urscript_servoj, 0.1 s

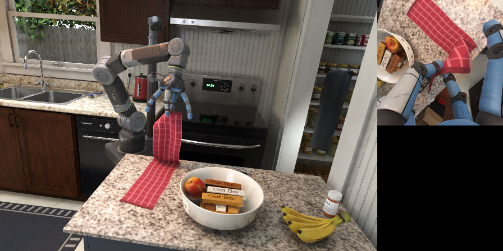R joints 77 34 115 90 129 -103 86, 432 -45 1171, 18 -28 -94, -53 78 -33, 0, tips 0 -4 147, 90 0 145, -1 8 148, -90 0 145. Camera 1206 -574 1444, -73 60 -32, 62 78 7
servoj([1.3451, 0.5878, 2.0090, 1.5757, 2.2547, -1.8006, 1.4972])
rq_move(255)
set_thumb([0.000, -0.004, 0.147])
set_index([0.090, 0.000, 0.145])
set_middle([-0.001, 0.008, 0.148])
set_ring([-0.090, 0.000, 0.145])

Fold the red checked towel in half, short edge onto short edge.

servoj([1.2873, 0.6629, 1.8542, 1.5216, 2.2019, -1.7413, 1.4011])
set_thumb([0.000, 0.018, 0.131])
set_middle([0.000, -0.026, 0.123])
